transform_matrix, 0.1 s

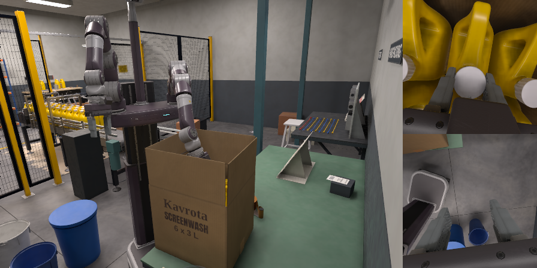R 339 -299 541, 13 -5 -99, 50 -86 11, 60. L 582 71 310, 38 20 -90, 49 -87 1, 44. Base. Camera 1368 -425 806, -82 49 -29, 52 85 -3
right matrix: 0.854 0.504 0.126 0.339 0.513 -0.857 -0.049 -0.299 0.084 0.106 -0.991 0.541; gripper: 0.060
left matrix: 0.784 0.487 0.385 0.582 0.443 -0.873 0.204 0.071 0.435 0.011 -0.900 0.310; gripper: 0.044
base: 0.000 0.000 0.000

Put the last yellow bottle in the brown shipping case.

right matrix: 0.854 0.504 0.128 0.336 0.513 -0.857 -0.049 -0.300 0.085 0.108 -0.991 0.542
left matrix: 0.786 0.487 0.381 0.578 0.440 -0.874 0.209 0.070 0.434 0.003 -0.901 0.309; gripper: 0.035
